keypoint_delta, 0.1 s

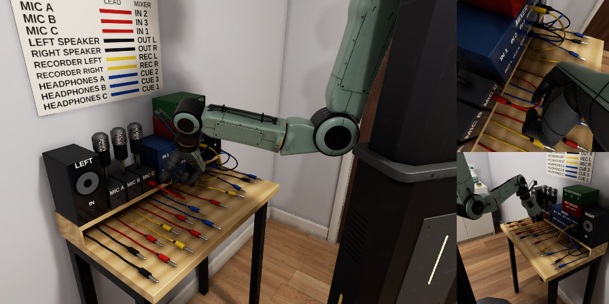R -165 434 767, -54 83 -10, 51 42 75, 5, tips 22 39 129, 24 74 131, 8 52 89, -14 49 80. Base. Camera 539, 1 39 92, 100 -2 0

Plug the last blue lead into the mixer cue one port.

R518489502525507467513503464t500499500i500500500m500500500r500500500 B500500500
